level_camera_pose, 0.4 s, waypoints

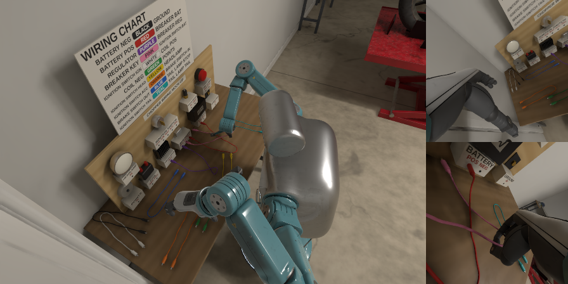R 33 1082 914, 18 98 0, 2 0 100, 0, tips 17 41 107, 19 51 108, 7 45 62. L -95 644 266, 0 100 0, 97 0 -25, 96, tips 15 12 123, 21 -106 124, 4 -106 125. Base. Camera 1927, -5 78 62, 100 6 0
R508771478518598500502500600000t500500500i500500500m500500500 L476661317500600500597500475096t500500500i500500500m500500500 B500500500

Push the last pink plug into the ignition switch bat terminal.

R510771480519598500502500600000t502508495i502493495
